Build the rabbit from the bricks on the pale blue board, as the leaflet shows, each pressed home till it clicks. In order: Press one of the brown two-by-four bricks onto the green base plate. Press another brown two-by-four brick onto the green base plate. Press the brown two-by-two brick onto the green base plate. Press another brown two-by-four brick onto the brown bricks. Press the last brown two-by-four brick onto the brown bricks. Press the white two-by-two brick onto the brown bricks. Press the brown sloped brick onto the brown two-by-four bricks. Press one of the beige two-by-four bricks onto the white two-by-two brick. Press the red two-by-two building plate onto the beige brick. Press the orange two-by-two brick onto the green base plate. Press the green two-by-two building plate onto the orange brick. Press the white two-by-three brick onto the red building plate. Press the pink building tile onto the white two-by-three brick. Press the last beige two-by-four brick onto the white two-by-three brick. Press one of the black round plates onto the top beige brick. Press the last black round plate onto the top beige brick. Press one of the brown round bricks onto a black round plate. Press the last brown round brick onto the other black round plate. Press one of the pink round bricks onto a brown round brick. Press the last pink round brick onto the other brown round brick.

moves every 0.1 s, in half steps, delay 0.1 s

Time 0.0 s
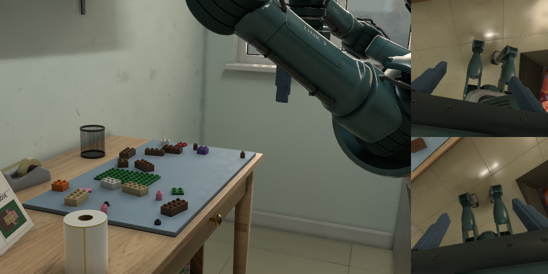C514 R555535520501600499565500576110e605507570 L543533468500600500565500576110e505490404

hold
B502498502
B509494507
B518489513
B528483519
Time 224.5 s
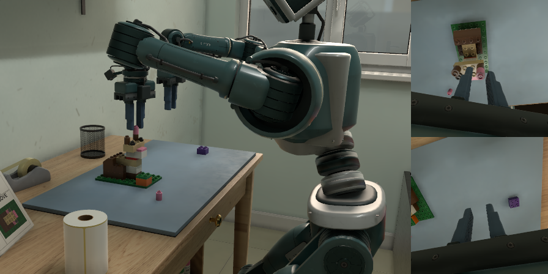C514 R476567625500600500537500593025e542523659 L453573573500600500565500576025e462512498

L524486447
L535498426
L537508417
L537518417
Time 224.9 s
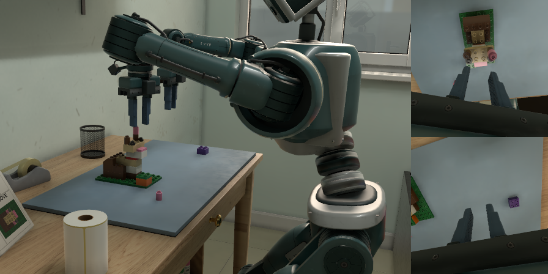C514 R476567625500600500537500593025e542523659 L458570563500600500565500576034e461509487

L534534425e501506432
L532546431e502512440
L531554435e502520446
L531560435e504526447
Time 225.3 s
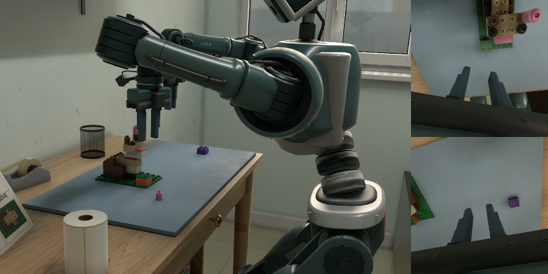C514 R476567625500600500537500593025e542523659 L466576547500600501565500576034e461510472

L528564438e504528450
L526568444498500499500
L521578461
L513582477
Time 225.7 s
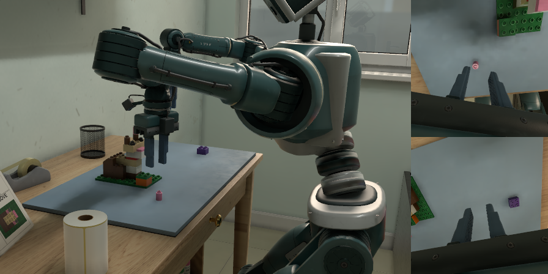C514 R476567625500600500537500593025e542523659 L472590534500600500565500576034e462516461

L507570491
L502548497
L500524500
L500508500
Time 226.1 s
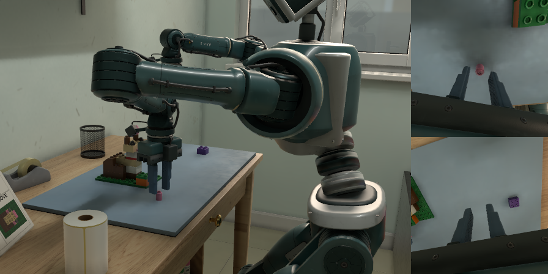C514 R476567625500600500537500593025e542523659 L474604531500600500564500576034e461524461

hold
hold
L499502502
L498504503
L499508502
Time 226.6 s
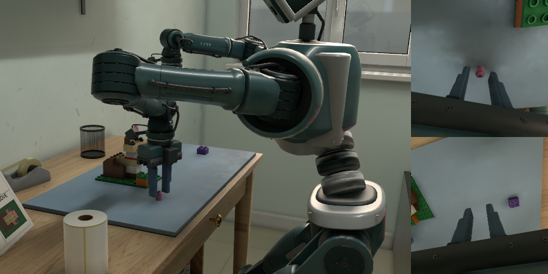C514 R476567625500600500537500593025e542523659 L474605531500600500564500576034e461525461

L500510503
L500510503
L500508500
hold
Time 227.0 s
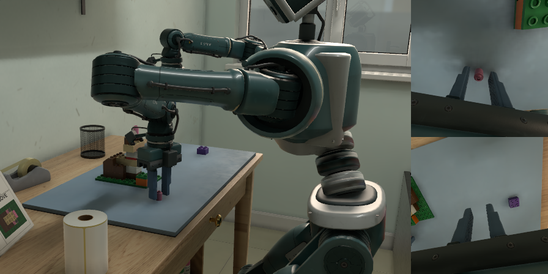C514 R476567625500600500537500593025e542523659 L474608531500600500565500576034e460526462

hold
hold
L500500500500498500466
hold
hold
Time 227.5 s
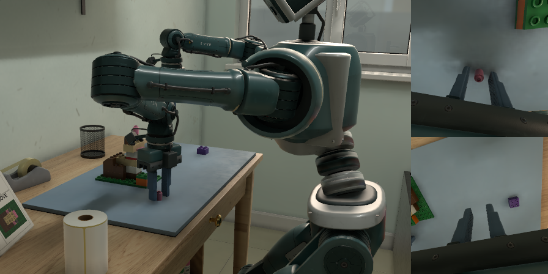C514 R476567625500600500537500593025e542523659 L474608531500600500564500577030e460526462

hold
hold
hold
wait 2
L499480502
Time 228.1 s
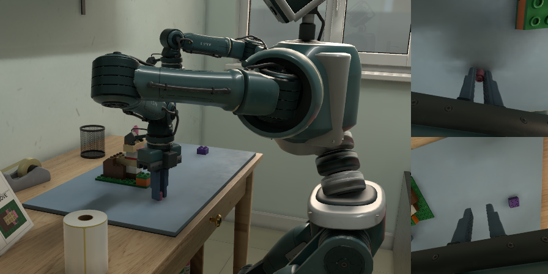C514 R476567625500600500537500593025e542523659 L474608531500600500564500577015e460526462

L499456502e505472494
L498434503e507460491
L498422506e509458492
L489420517e507460501
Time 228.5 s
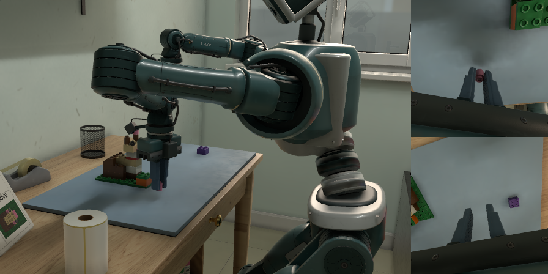C514 R476567625500600500537500593025e542523659 L474602531500600500564500577015e461521460

L479426527500502500500e503464512
L467434538e500470526
L460444547e497476536
L456450552e497482543
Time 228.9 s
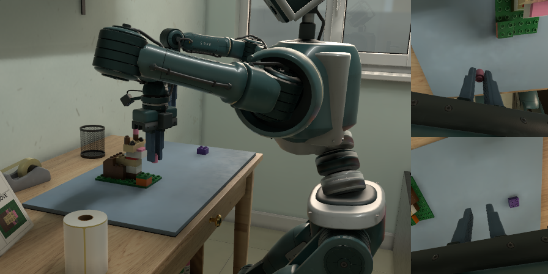C514 R476567625500600500537500593025e542523659 L469583537500600500564500576015e462514463

L452452554e497482546
L451462558e495488552
L450472563e494494559
L451484568e496498566
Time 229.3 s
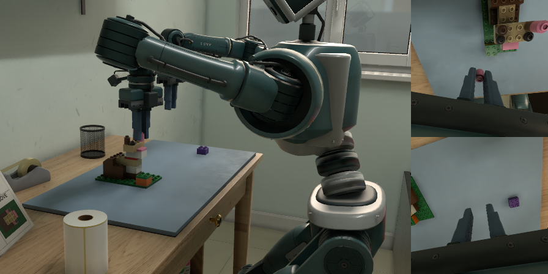C514 R476567625500600500537500593025e542523659 L461574547500600500565500576015e461510473

L454492568e499504568
L466504550502500501500e500508548
L482514526
L493514509
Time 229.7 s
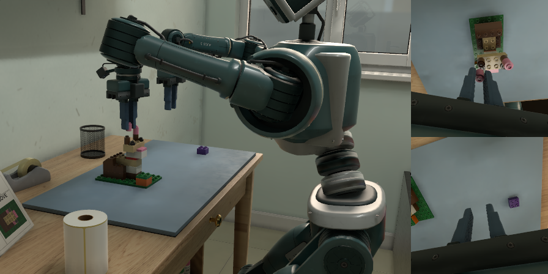C514 R476567625500600500537500593025e542523659 L450571562501600500564500576015e461511487

hold
hold
hold
L501504498
L501508496
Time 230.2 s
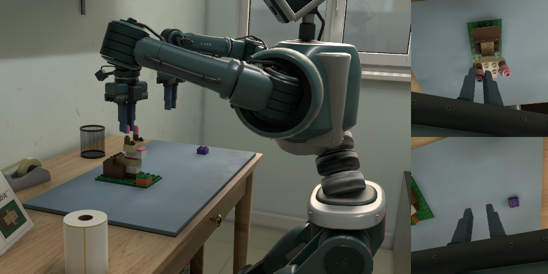C514 R476567625500600500537500593025e542523659 L449573563500600501564499576015e460512488

L500508497
L498506499
hold
hold
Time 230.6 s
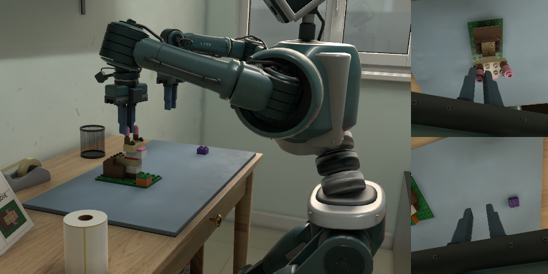C514 R476567625500600500537500593025e542523659 L449574562500600501564499576015e460512487

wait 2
L502502501
hold
L503504500
hold
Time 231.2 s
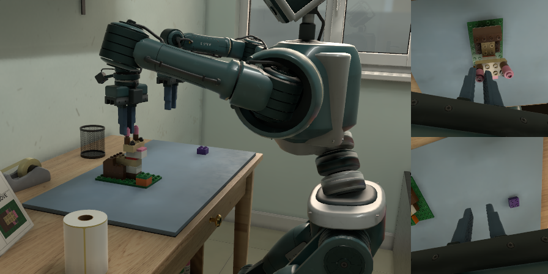C514 R476567625500600500537500593025e542523659 L449575562500600501564499576015e460513487

L500504500
hold
hold
hold
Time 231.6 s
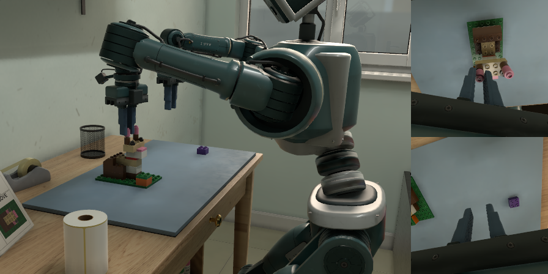C514 R476567625500600500537500593025e542523659 L449575562500600501564499576015e460513487

L498506499
L498508499
L498512499
L498512499
hold
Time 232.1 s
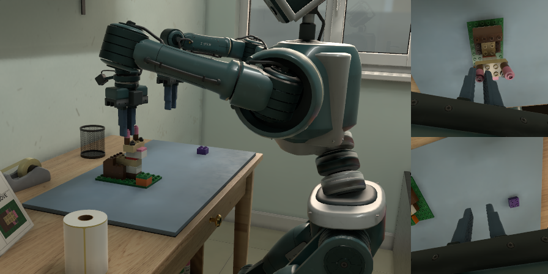C514 R476567625500600500537500593025e542523659 L449576562500600501564499576015e460513487

hold
L499506502
L499502502
L499500502
L499498502
L500496500
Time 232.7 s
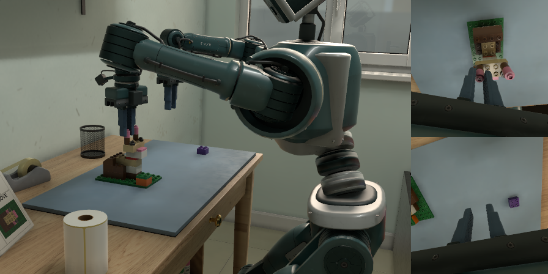C514 R476567625500600500537500593025e542523659 L449576562500600500564499576015e460513488

hold
L500496500
hold
hold
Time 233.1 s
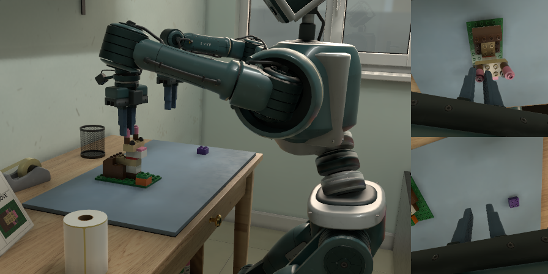C514 R476567625500600500537500593025e542523659 L449576562500600500564499576015e460513487

hold
L500502500
L500502500500500500514
L500502500500500500510
hold
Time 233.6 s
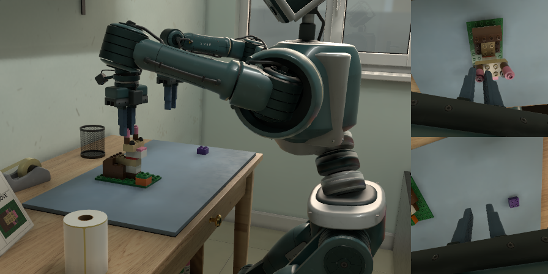C514 R476567625500600500537500593025e542523659 L449576563500600501564499576015e460513488

hold
hold
hold
R500500500500500500514 L501484498
R500500500500500500524 L500466497
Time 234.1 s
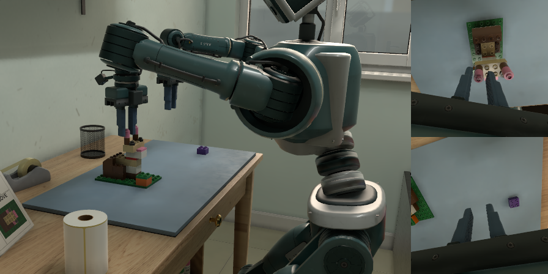C514 R476567625500600500537500593025e542523659 L449576563500600501564499576025e460513488

L500458497
R500500500500500500525 L501460493500500500519
L501468470
R500500500500500500517 L502476443500500500530
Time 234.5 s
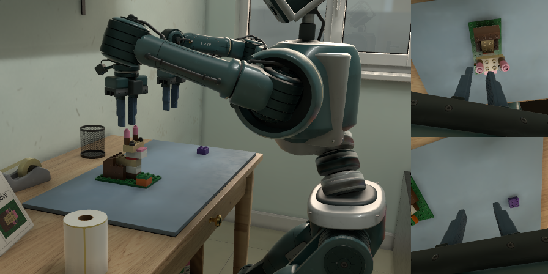C514 R476567625500600500537500593052e542523659 L449568562500600501564499576028e461510486

L503480428
R500500500500500500512 L503484426498500499525e510490429
L501486424e513492429
R500498500500500500512 L500486423498500499520e514496427
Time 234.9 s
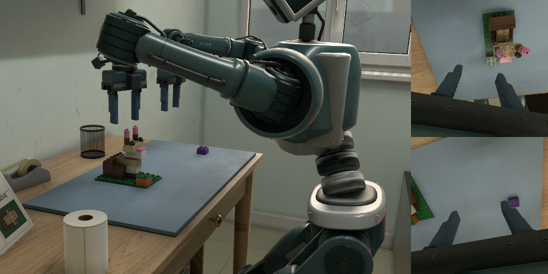C514 R476567625500600500537500593078e542523659 L450564548500600501565499576064e462508473

L498482422
R500500500500500500512 L501482422500500500518
L501482422
R500500500500500500512 L500484426500500500518
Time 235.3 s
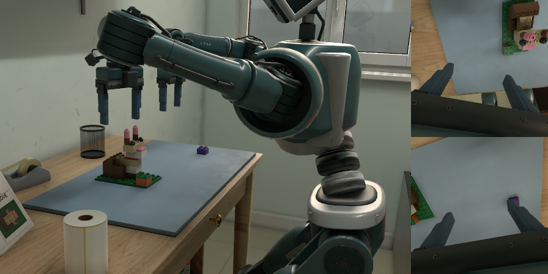C514 R476567625500600500537500593098e542523659 L450560531500600501565499576092e466508456

L500488442
L499492459498500499500
L500496477
hold
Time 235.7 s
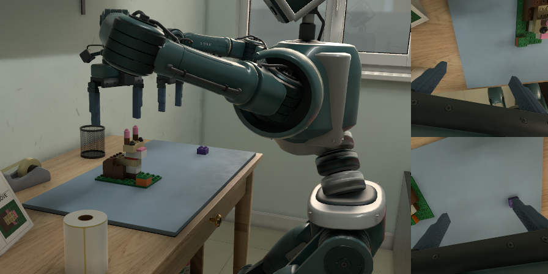C514 R476567625500600500537500593110e543523659 L450557519500600501565499576110e471510445

hold
hold
hold
hold
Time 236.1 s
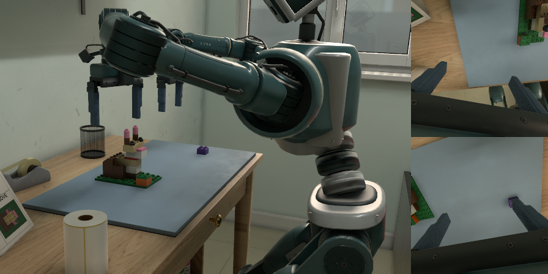C514 R476567625500600500537500593110e542523659 L450557517500600501565499576110e471510444

hold
hold
hold
hold
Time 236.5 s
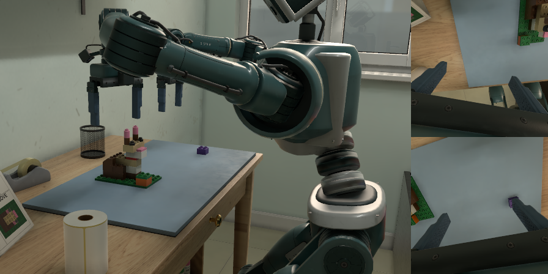C514 R476567625500600500537500593110e542523659 L450557517501600500565499576110e471510444

done
